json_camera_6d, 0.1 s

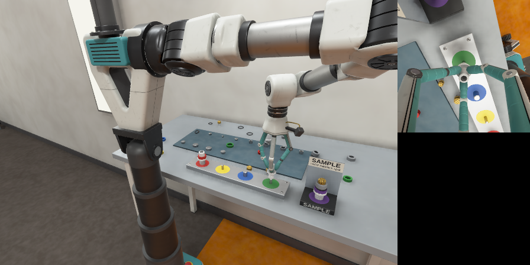R 262 126 799, 6 90 43, -99 10 -7, 12, tips 0 -11 198, 10 7 198, -12 7 198. Base. Camera 561, -8 -90 -42
{"arm": {"position": [0.262, 0.126, 0.799], "rotation": [0.106, 0.418, -0.902, -0.992, 0.103, -0.069], "gripper": 0.012, "thumb": [0.000, -0.011, 0.198], "index": [0.010, 0.007, 0.198], "middle": [-0.012, 0.007, 0.198]}, "base": [0.000, 0.000, 0.000]}

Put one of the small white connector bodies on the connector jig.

{"arm": {"position": [0.263, 0.129, 0.798], "rotation": [0.107, 0.419, -0.902, -0.993, 0.084, -0.078], "gripper": 0.000, "thumb": [-0.001, 0.000, 0.194], "index": [-0.008, -0.001, 0.191], "middle": [0.007, -0.003, 0.190]}, "base": [0.000, 0.000, 0.000]}
